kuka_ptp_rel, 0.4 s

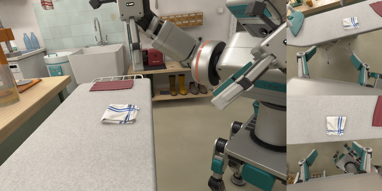R joints -1 143 79 81 -114 148 25, 624 -273 1054, 0 1 -100, -60 -80 0, 130. L joints 155 27 -74 119 -119 85 4, 601 -39 993, 49 -54 -69, -86 -41 -29, 130. Torso joints 47. Camera 958 119 1176, -61 -69 -40, -72 69 -10

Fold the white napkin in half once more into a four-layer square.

END
